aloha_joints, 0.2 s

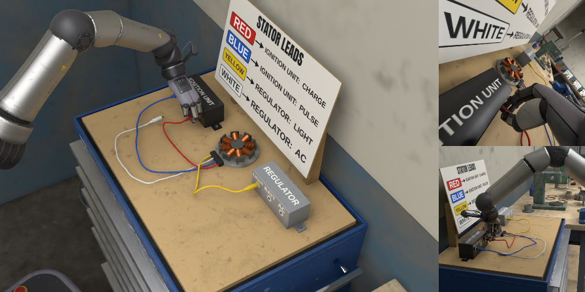R joints 132 2 3 81 -43 -67 129, 540 -257 40, 5 0 -100, -26 -97 -1, 6, tips 12 31 103, 20 48 104, 5 49 104, -8 36 47. Torso joints 813. Base. Camera -227 -1091 1067, 51 49 -71, 69 -72 0
[2.304, 0.040, 0.044, 1.409, -0.753, -1.169, 2.258, 0.07, 0.012, 0.031, 0.103, 0.020, 0.048, 0.104, 0.005, 0.049, 0.104, -0.008, 0.036, 0.047, 0.813, 0.000, 0.000, 0.000]

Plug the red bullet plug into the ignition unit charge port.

[2.293, 0.042, 0.043, 1.386, -0.752, -1.176, 2.250, 0.00, 0.016, 0.050, 0.095, 0.018, 0.039, 0.100, 0.005, 0.041, 0.100, -0.008, 0.036, 0.047, 0.813, 0.000, 0.000, 0.000]
